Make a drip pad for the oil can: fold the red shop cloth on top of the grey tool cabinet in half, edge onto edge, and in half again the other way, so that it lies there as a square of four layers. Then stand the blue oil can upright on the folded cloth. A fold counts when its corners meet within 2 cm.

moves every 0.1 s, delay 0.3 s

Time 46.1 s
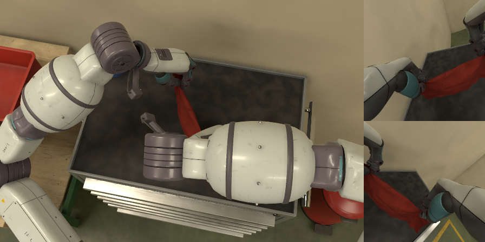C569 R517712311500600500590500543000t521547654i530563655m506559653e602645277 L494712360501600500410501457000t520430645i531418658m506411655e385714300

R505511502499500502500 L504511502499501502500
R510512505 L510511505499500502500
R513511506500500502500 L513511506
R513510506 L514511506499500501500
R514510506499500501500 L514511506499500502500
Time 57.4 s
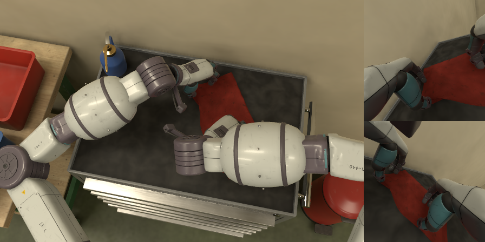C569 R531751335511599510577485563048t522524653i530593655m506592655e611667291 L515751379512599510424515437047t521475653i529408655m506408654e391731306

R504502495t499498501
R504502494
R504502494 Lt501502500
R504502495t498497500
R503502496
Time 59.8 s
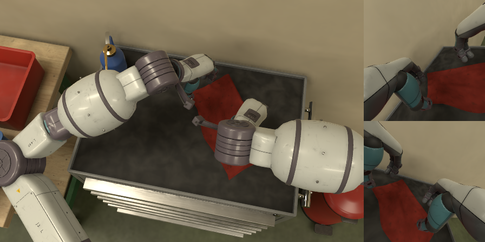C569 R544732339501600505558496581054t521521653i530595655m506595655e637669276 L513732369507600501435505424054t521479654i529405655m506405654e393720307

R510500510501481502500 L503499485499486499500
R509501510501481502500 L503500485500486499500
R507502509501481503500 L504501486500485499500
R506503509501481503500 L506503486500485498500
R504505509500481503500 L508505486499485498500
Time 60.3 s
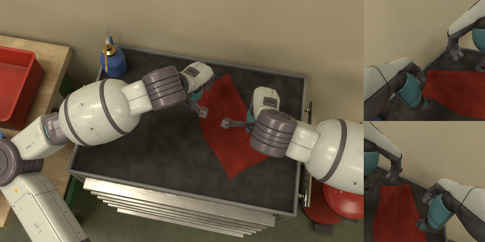C569 R551729345495600504529498596054t521521653i530595655m506595655e652684271 L513730360508600499456502410054t521479654i529405655m506405654e393716307

R504506509500481502500 L509506487500486499500
R502507509500481502500 L510506487500485499500
R500507508501481503500e509514494 L512507487500485499500
R499509507500481503500e507516497 L513508487500485499500
R499510507500481502500e507517498 L513510487500485500500
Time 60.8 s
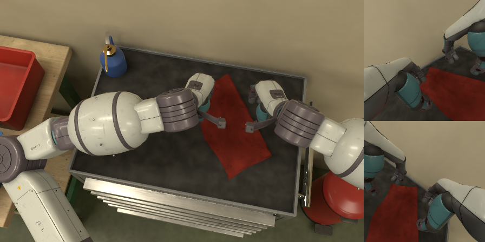C569 R553731349491600502496498600054t521521653i530595655m506595655e661693266 L517731353511599501480503402054t521479654i529405655m506405654e396714309

R498514508500481502500e504520502 L514513488500484500500
R498516508500482502500e503519503 L515516489500484500500e524488513
R498520506500484502500e503519502 L514519490500486500500e521482509
R497521503500487501500 L511520492500488500500e518482507
R498516501500492500500 L507515495500492500500e513488504
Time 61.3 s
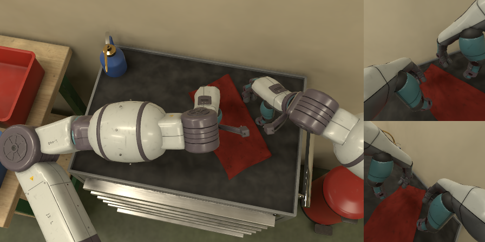C569 R553735353488599499463497593054t521521653i530595655m506595655e664701266 L523736347513599505507504400054t521479654i529405655m506405654e406712315

hold
hold
hold
L500500500
R500504499 L501503500
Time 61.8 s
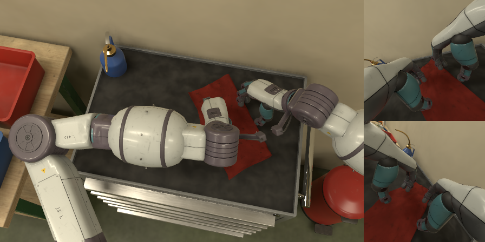C569 R552743355487599496446496584054t521521653i530595655m506595655e664708267 L528744344513599507525504403054t521479654i529405655m506405654e413706318

R498511499499500501500 L502510501
R497518499 L503515500
R497520499 L503518501500499501500
R498517499500500501500 L502515501
R498510499 L501510500500500500500
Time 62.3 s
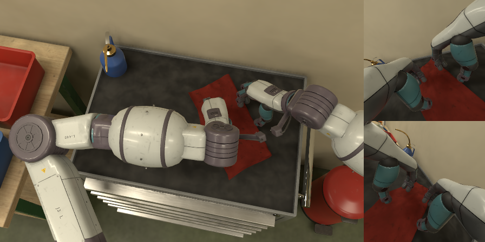C569 R551745354487599496446496584054t521521653i530595655m506595655e665709267 L528745344513599507525504403054t521479654i529405655m506405654e413706319

R499506499 L500505500
R498503499 L500503500
R499504500 L500503500
R500504500 L501503500
L501503500
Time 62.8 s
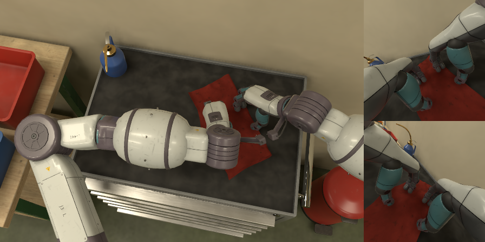C569 R550752354486599495446496584053t521521653i530595655m506595655e665713267 L529751344512599507525504403054t521479654i529405655m506405654e414710320

R500503500
Lt501500499
Rm499499500
Lm500501500
hold
R500503500500500500500t501500500
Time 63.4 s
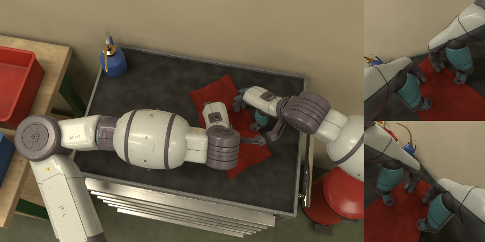C569 R550752354486599495446496584053t521521653i530595655m506595655e665713267 L529752344513599507525503403053t521479653i529405655m506405654e414711320

R500504500 L500503501
Lt500500501
Rm501500500
R500503501499500500500 Lm500500501
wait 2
Rm500501500
Lt500499500
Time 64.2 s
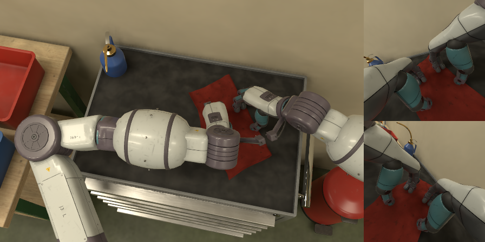C569 R550752354486599495446497584053t522521653i530595655m506594654e665713268 L529752344513599507525503403053t521479653i529405655m506406655e414711320

hold
R499504500
Rm499501501 Lm500499500
Rt500500501
hold
R500504501m500501501
hold
Rt501499500
hold
Rt500502499i500499500m500499500 Lt500498500i500501500m500501500
Rt500506500i500495500m500496500 Lt500495500i500505500m500505500
Rm500495500
Rt500505500i500495500m500495500 Lt500495500i500505500m500505500
Rt500505500i500495500m500495500 L501504501t500495500i500505500m500505500
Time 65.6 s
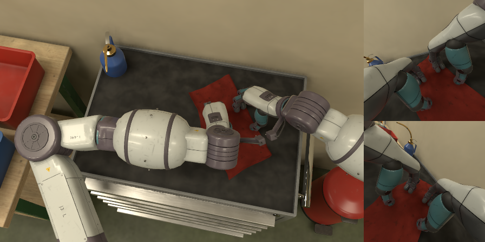C569 R550752354486599495446497584052t521522653i530594655m506594654e665713268 L529752344513599507525503403052t521478653i529406655m506406654e414711320

Rt500505500i500495500m500495500 Li500506500m500505500
Rt500505500i500495500m500496500 Lt500495500i500506500m500505500
R500505501t500506499i500495500m500496500 Lt500495500i500506500m500505500
Rt500506499i500495500m500496500 Lt500495500i500506500m500505500
Ri500495500m500496501 Lt500494500i500506500m500505500
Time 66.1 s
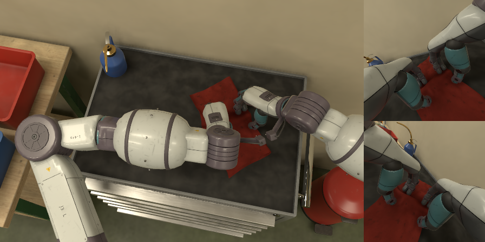C569 R550752353486599494446497584037t522528654i530585655m506586654e665713268 L529752344513599507525503403038t521473654i529415655m506414654e414711320

Rt499504500i500495500m500496501 Lt500494500i500506500m500504501
Ri500495500m500496501 Lt500494500i500506500m500504501
R501505500499500499500t500503501i500494500m500496501 Lt500494500i500506500m500505500
Rt500504500i500494500m500496500 Lt500494500i500506500m500505500
Rt500505500i500494500m500496501 Lt499494500i500506500m499505500
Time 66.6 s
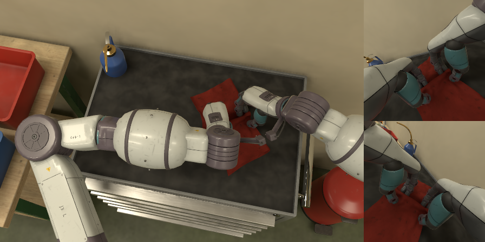C569 R550753354486599495446497584024t522535653i530578655m506580654e665713268 L529752344513599507525503403024t522467654i529423655m506421654e414711320

Rt500506500i500494500m500496501 Lt499494499i500507499m499505500
R500504501i500494500m500496501 Lt499494499i500507499m500505500
Rt500505500i500493500m500496501 Lt500494499i500506499m500505500
Rt500506499i500493499m500496500 Li500505500m500504501
Rt500506500m499496501 L500504500t500495500m500504501
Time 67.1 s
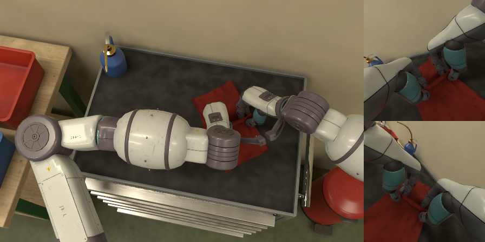C569 R550753353487599495446497584009t522541654i530569655m506572654e664713268 L529752344513599507525504403005t521457653i529434655m506429654e415711320

Rt500506500m499496501 Lt500500499i500502500m500504501
R502505501t500502499m500496500 Lt500495499i500504499m500501500
R502506501t501514496i499490497m500497499 Lt502481494i499514495m500505498
Rt503528489i498481492m501493496 Lt504468487i499522490m501508495
Rt504540483i498473488m501490495 Lt505461483i499526487m501511494
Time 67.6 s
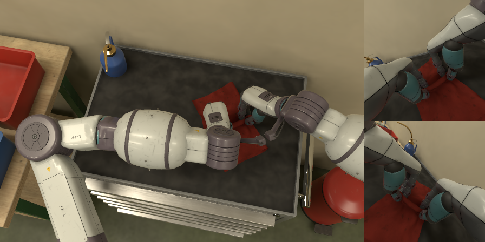C569 R549752353487599495446497584001t521544655i530564655m506565655e664713268 L530752344513599507525504403000t521456654i530436655m506436655e415711320

Rt505540482i499473487m501490494
R502505501
Rm500490495
L499503501
R501499501 L499498501
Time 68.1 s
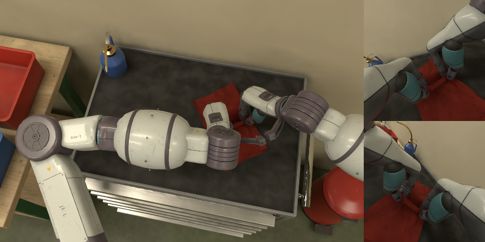C569 R550753354487599494446498584000t521544654i530563655m506564653e664713268 L530752344513599507525504403000t521454653i529436655m506437653e415711320

R501492501500500501500 L499491501
R501484500 L500483500
R501478499501499501500 L500478499500501500500
R501476499 L500476499e498487498
R500479500 L499478500501501499500
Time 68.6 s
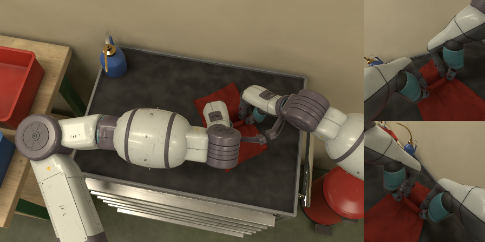C569 R550751354486599494446498584000t522545654i530563655m505563653e664712268 L529750345513599507525504403000t521454653i529436655m506437653e415710320

R500486501500500501500 L500486501e498482495
L500496500500500500500
hold
hold
R500500500
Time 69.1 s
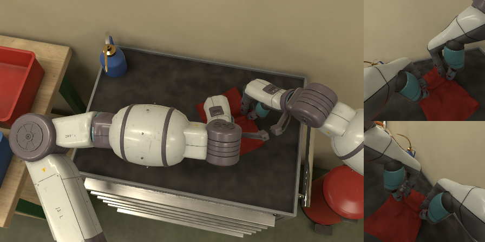C569 R549741353485599495445496584000t522545654i530563655m505563653e664709268 L529741345513599508524504403000t521454653i529436655m506437653e414704319

hold
hold
hold
R500489497e500491499 L500490498
R499477494e499486497 L499478495500501500500
R498464490501501500500e499481496 L498465491e497470491
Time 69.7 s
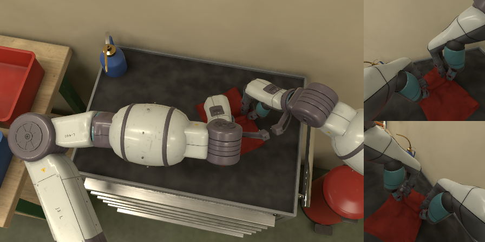C569 R550741353485599495445496584000t522545654i530563655m505563653e664709268 L530740345513599508524504403000t521454653i529436655m506437653e414702318

R498462487e498481497 L498462488500501500500e497464488
R498460485500502499500 L499460486500502499500e496468488
R499465482500502499500 L499466483
R498469479500502500500 L497470481500502500500
R498474477500502500500 L498473479500503500500
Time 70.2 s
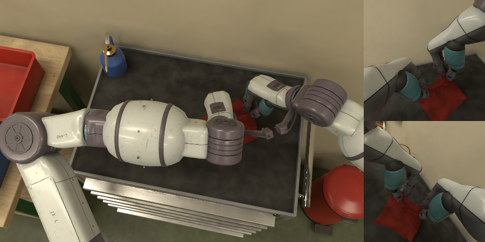C569 R549727349485599496446496584000t522545654i530563655m505563653e664703266 L529727341514599508523504403000t521454653i529436655m506437653e414693315

R498479476500502500500 L498478479
R498484478500502500500 L498484479499502500500
R499490479499502500500 L498490480499502501500
R499494481499503500500e504492490 L498495482499503501500e497493496
R498501486e503495493 L497501488
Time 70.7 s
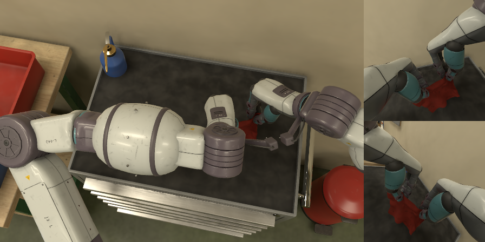C569 R548714339485599497450495586000t522545654i530563655m505563653e665695262 L528713331515599507519505402000t521454653i529436655m506437653e413685312

R496506493499501499500e499496499 L496506495499502500500
R495511503498500499500 L496510504498501500500
R496513510498500499500 L496513510
R497513513 L496513513498500499500
R497511513499500500500 L496512513
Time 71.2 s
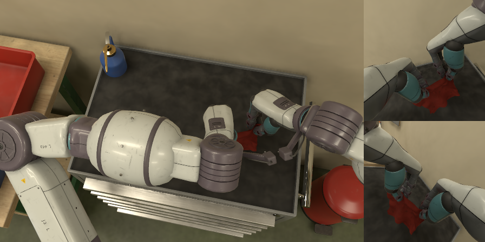C569 R547713331486599496453496588000t522545654i530563655m505563653e666693259 L527712324514599506515504401000t521454653i529436655m506437653e412683310

R495511514499500500500 L495511514498500500500
R494512516498500499500 L495512516498500500500
R494514519 L495513519
R494514522499501499500 L494514522498500499500e490511498
R493514522499501499500 L493514522
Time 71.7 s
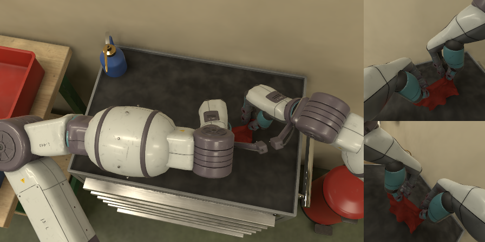C569 R545719338486599493452499588000t522545654i530563655m505563653e664695263 L525719331515599502515500401000t521454653i529436655m506437653e408689311

R493513522498500499500 L492513522498500499500
R492513523498500499500e487502516 L492514523498500500500
R493514526498500499500e485501517 L492515525498500500500
R492515527498500499500 L493515526498500499500
R492515527498500499500 L492515526498500499500
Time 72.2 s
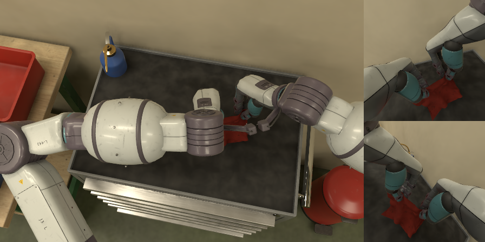C569 R542726348488599490453503588000t522545654i530563655m505563653e658697271 L521725341515599499515496401000t521454653i529436655m506437653e404695310

R491516526498500498500 L492516527497500499500
R492517527498500498500 L491517527497500499500
R492519527498500498500 L492519527497500499500e494512499
R492521526498500499500e482506517 L492520526498499499500e496509499
R492520525498500499500 L493520525498499499500e497514501
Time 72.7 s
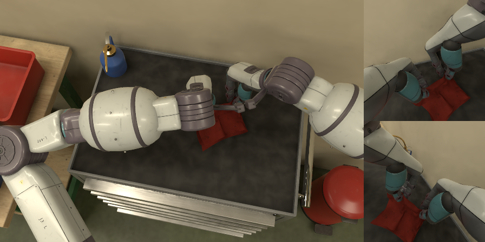C569 R538733361491599485453509588000t522545654i530563655m505563653e649699280 L517733354516599494515491401000t521454653i529436655m506437653e401701310

R493519524498501499500 L493519523498500500500
R493518520 L494518520498500500500
R495517517499500499500 L494516518498500500500
R496514514499500499500 L496514514498500499500
R496511512499500499500 L496512512
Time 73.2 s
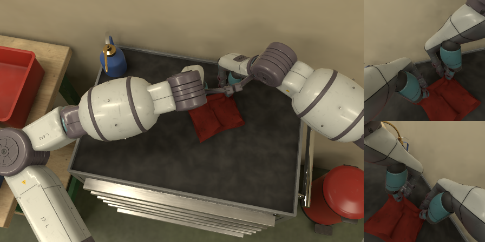C569 R533744374493598481453514587000t522545654i530563655m505563653e640702289 L513743366517598489515486402000t521454653i529436655m506437653e399708311

R497507508 L497507507
hold
hold
R501499499 L501500499
hold
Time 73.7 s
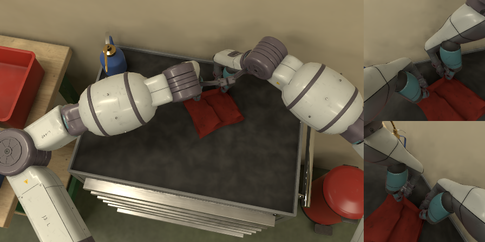C569 R531749380494598479453516587000t522545654i530563655m505563653e634705294 L511749372518598486515484402000t521454653i529436655m506437653e399712311

hold
hold
hold
hold
hold
hold
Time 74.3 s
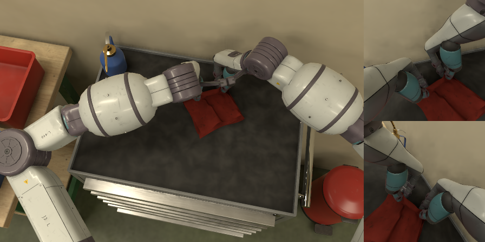C569 R532749379494598479453516587000t522545654i530563655m505563653e634705294 L511749372518598487515484402000t521454653i529436655m506437653e399712311

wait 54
R499492501 L499492501
R499484502 L499484502
R498480503 L498479504
R497484504 L497484504
R496497506 L497497506
R496511508 L496511507
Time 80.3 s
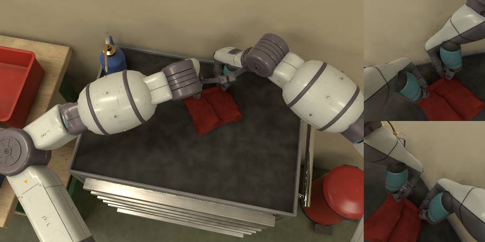C569 R531745380494598479453516587000t522545654i530563655m505563653e633704294 L511745373518598487515484402000t521454653i529436655m506437653e399711311

R497520507 L497519507
R498518505 L498518505
R500510502 L499511502
R500503500
hold
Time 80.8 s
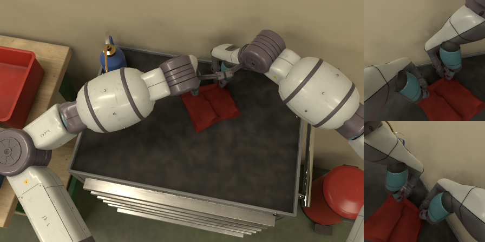C569 R530748383494598479453516587000t522545654i530563655m505563653e631704296 L509747376517598487515484402000t521454653i529436655m506437653e399712311

L500500500
hold
hold
R500500500
R500499500
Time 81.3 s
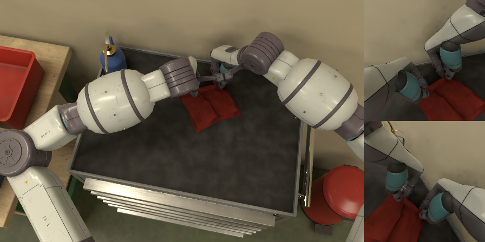C569 R529749383494598479453516587000t522545654i530563655m505563653e631706296 L509749376518598487515484402000t521454653i529436655m506437653e399713311

R500494500e498492500 L500494500
R500488501e497489500 L500488501
R499482501e497491500 L500482501
R499483500e497494500 L500482500
R500483501 L500483501
R500485501 L500485501
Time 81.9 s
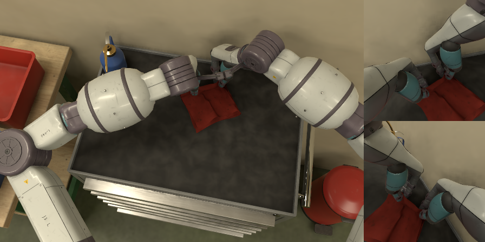C569 R529747384494598479453516587000t522545654i530563655m505563653e630703296 L509747376518598487515484402000t521454653i529436655m506437653e399712311

R500491500 L500491500
R500496500 L500496500
hold
hold
hold
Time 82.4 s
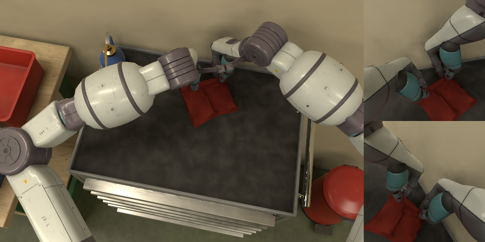C569 R529739384494598479453516587000t522545654i530563655m505563653e629700296 L509739377518598487515484402000t521454653i529436655m506437653e400709311

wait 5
R503492493499500500500 L502492493499500500500
R505483486498500500500 L505484486499500499500
R508474479498500500500 L508475479499500498500e501487498
R509471475497500501500 L509472476498500498500
R510469474496501501500 L509470474497500498500
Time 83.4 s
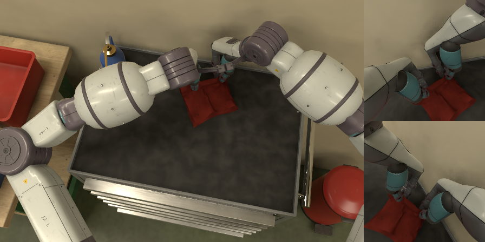C569 R530739383494598479453516587000t522545654i530563655m505563653e629700295 L509738376518597486515484402000t521454653i529436655m506437653e400709311

R510471474495501500500e510484488 L509471474496500498500
R509473474494500499500e508482488 L509473473495500498500
R509474472493500499500 L509474472494500498500
R509476470492500498500 L510476470492500498500
R510479469491500497500 L510478469491500497500
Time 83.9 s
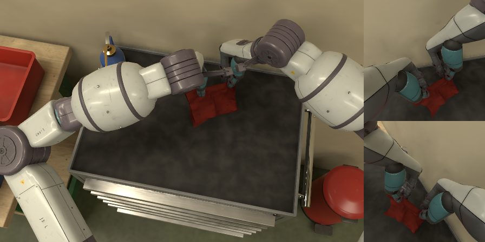C569 R534725371493596474454520587000t522545654i530563655m505563653e635694290 L514725364521596483514480403000t521454653i529436655m506437653e402703311

R510483468492500497500 L510484469491500498500e505489500
R509488468492500498500 L509489469492500498500
R509493468493499498500 L510493468493500498500
R510496468493499498500e511495489 L510496468494500498500
R510499469494500498500e512495488 L510499469494500499500
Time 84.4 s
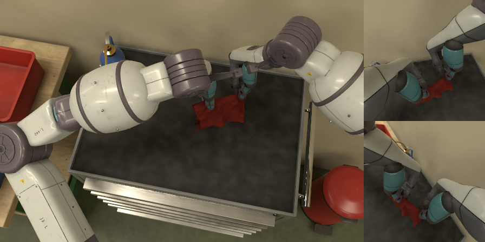C569 R540713356496593463455532584000t522545654i530563655m505563653e639687285 L519713349526593472514468406000t521454653i529436655m506437653e405697311

R509499469494500498500e512497488 L510500469494501499500
R510500469494500498500e512500489 L510500469494501498500
R509500470494500498500e511499489 L509499471494500498500
R508499475495500499500e510499490 L507499476495500499500
R506499481496500499500e506498493 L506500481496500499500
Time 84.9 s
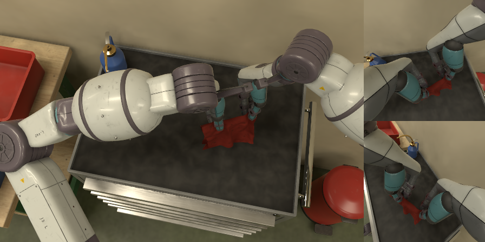C569 R545711340499589454456541580000t522545654i530563655m505563653e645685279 L525711332529588463513458410000t521454653i529436655m506437653e406694312

R503499490 L503500490
R501500497498500500500
hold
hold
hold
